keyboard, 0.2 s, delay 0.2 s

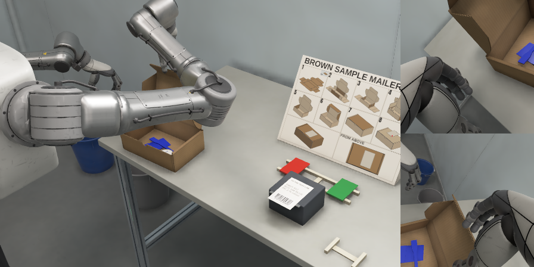R -169 721 1442, -3 100 -8, -1 8 100, 55, tips 13 17 134, 25 87 135, 6 88 135, -11 89 131. L -409 897 1580, -8 100 -4, -89 -9 -44, 54, tips 13 -16 134, 25 -86 135, 6 -86 135, -11 -86 131. Base. Camera 1846, -4 57 82, 100 8 0

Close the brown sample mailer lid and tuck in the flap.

R> d10 f2 w22 k1 e8 x1 middle 0 -1 0 ring 0 -1 0
